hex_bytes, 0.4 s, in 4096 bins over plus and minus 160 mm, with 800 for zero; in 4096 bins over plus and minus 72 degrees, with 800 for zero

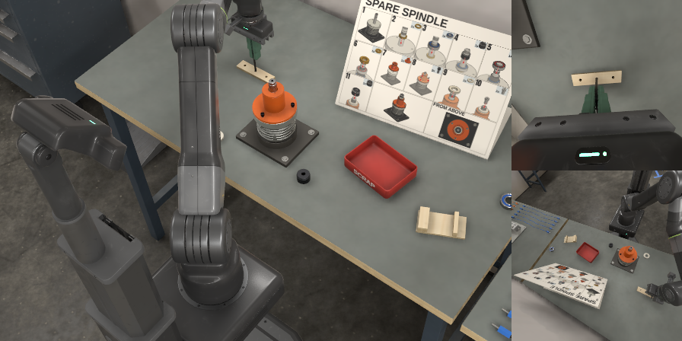R -112 1278 1426, -1 100 0, -77 0 64, 4. Base. Camera 1349, -7 78 62, 100 9 0

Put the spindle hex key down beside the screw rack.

80080080080380380098B800800800
